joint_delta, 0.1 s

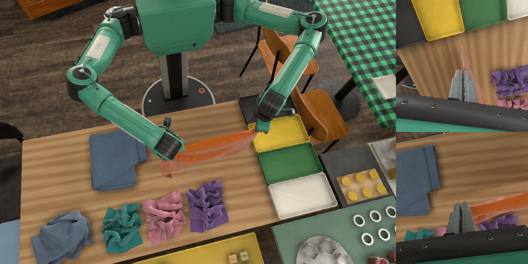R joints 107 24 -108 71 -58 100 -136, 647 -159 286, -34 0 -94, 0 100 0, 2. L joints 112 38 -109 89 -73 85 113, 646 219 286, 0 0 -100, 91 -42 0, 2. Torso joints 645. Base. Camera 1034 -170 1293, -39 13 -91, 25 97 3

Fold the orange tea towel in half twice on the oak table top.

R486489498476492497486498 L485491498478494492488501 B500500500
